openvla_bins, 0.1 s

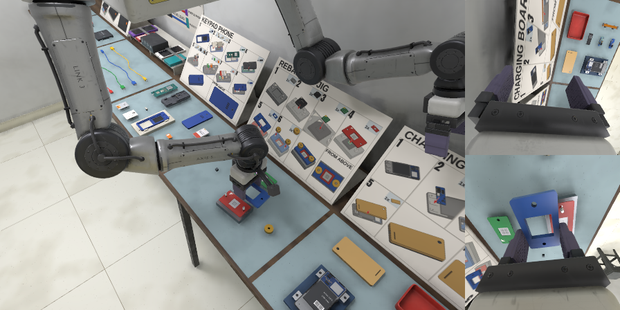R 43 92 831, 0 69 73, -69 52 -49, 55. L 455 -35 608, 23 85 47, -79 45 -42, 94. Base. Camera 747, 0 -69 -73

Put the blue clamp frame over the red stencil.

119 129 128 128 128 128 135 128 128 128 128 128 128 255 128 128 128
